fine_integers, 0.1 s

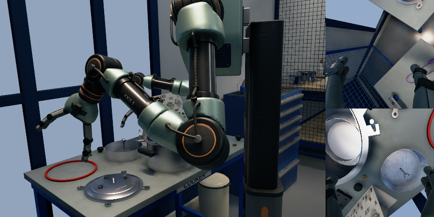R 439 -392 178, 0 1 -100, 98 21 0, 126, tips 0 -92 135, 12 91 135, -12 90 136. L 434 284 320, 58 0 -81, -81 0 -58, 126, tips 0 75 145, 12 -74 147, -12 -74 147. Base. Camera -15 954 556, 24 -95 -20, -97 -23 -4
43933,-39153,17835,-19731,-24375,-83,12610,0,-9209,13455,1152,9112,13522,-1152,9035,13572,43435,28379,31963,-18697,18631,-5941,12610,0,7511,14546,1151,-7406,14655,-1152,-7405,14655,0,0,0

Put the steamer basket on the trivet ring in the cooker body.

49233,-40547,16127,-21629,-22801,-5,12610,0,-9230,13488,1152,9106,13530,-1152,9065,13553,43415,28374,31955,-18695,18634,-5939,12610,0,7515,14544,1152,-7407,14654,-1151,-7407,14654,-18,-2,1
